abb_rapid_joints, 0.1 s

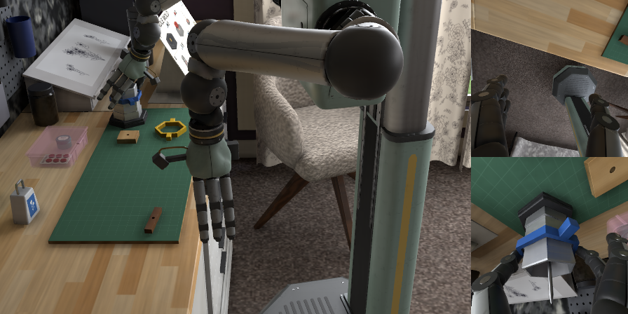R joints 106 74 -123 105 -61 -26 70, 537 -517 105, 36 -29 -89, 67 74 3, 86, tips 0 -54 145, 23 92 138, 0 50 146, -23 92 137. L joints 138 69 -131 133 -82 14 -120, 379 340 215, 0 0 -100, 0 -100 0, 126, tips 0 76 145, 23 -74 147, 0 -74 147, -23 -74 147. Torso joints 684. Base. Camera 470 1270 841, -13 -86 -49, -99 17 -3
T_ROB_R: MoveAbsJ [106.4,73.9,-123.4,105.2,-61.0,-26.0,70.0], vmax, fine, tool0;
T_ROB_R: g_MoveTo 85.8;
T_ROB_R: Set_thumb [0.0,-54.0,144.6];
T_ROB_R: Set_index [23.0,91.5,137.5];
T_ROB_R: Set_middle [0.0,49.5,146.3];
T_ROB_R: Set_ring [-23.0,91.8,137.4];
T_ROB_L: MoveAbsJ [137.6,68.6,-131.3,133.4,-82.1,14.1,-120.2], vmax, fine, tool0;
T_ROB_L: g_MoveTo 126.1;
T_ROB_L: Set_thumb [0.0,75.7,144.9];
T_ROB_L: Set_index [23.0,-74.1,146.5];
T_ROB_L: Set_middle [0.0,-74.1,146.5];
T_ROB_L: Set_ring [-23.0,-74.1,146.5];
Set_torso [684.0];
Set_base [0.0,0.0,0.0];

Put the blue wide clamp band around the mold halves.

T_ROB_R: MoveAbsJ [104.2,74.1,-121.5,105.0,-60.8,-26.5,69.6], vmax, fine, tool0;
T_ROB_R: g_MoveTo 70.7;
T_ROB_R: Set_thumb [0.0,-49.7,144.8];
T_ROB_R: Set_index [23.0,91.3,137.7];
T_ROB_R: Set_middle [0.0,42.9,146.4];
T_ROB_R: Set_ring [-23.0,91.3,137.9];
